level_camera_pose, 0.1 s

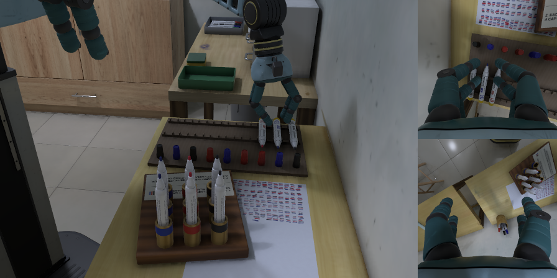R -151 103 293, 0 100 0, 55 0 84, 112, tips 19 -66 131, 19 66 131, -19 66 131, -19 -66 131. L 147 386 745, 16 96 -24, -99 15 -4, 23, tips 19 20 131, 19 -20 131, -19 -19 131, -19 19 131. Base. Camera 1241, 0 51 86, 100 0 0
R462526323500600500555500584112t500500500i500500500m500500500r500500500 L537596436516596476401515496023t500500500i500500500m500500500r500500500 B500500500

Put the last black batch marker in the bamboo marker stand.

L549602445511599494401512509023t500499500i500501500
